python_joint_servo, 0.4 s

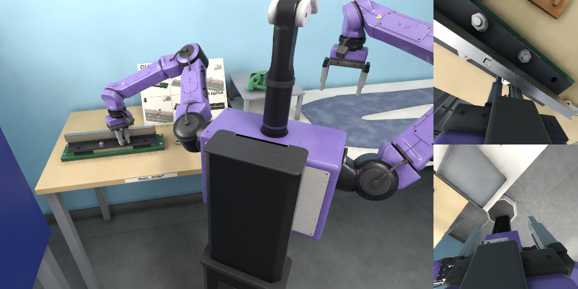R joints 158 38 69 106 101 126 -162, 337 -125 1168, 0 0 -100, 0 -100 0, 94. L joints 122 18 -80 107 85 -75 -35, 188 651 860, 0 0 -100, 87 -50 0, 18. Torso joints 652. Base. Camera -576 -134 1527, 75 35 -56, 42 -91 -1
right.servo_j([2.759, 0.670, 1.198, 1.844, 1.764, 2.196, -2.826])
right.gripper.move(0.094)
left.servo_j([2.127, 0.314, -1.400, 1.868, 1.491, -1.312, -0.612])
left.gripper.move(0.018)
torso.move(0.652)
base.move(0.000, 0.000, 0.000)

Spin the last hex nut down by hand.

right.servo_j([2.760, 0.670, 1.199, 1.846, 1.765, 2.196, -2.823])
left.servo_j([2.131, 0.325, -1.403, 1.865, 1.490, -1.311, -0.881])
left.gripper.move(0.014)
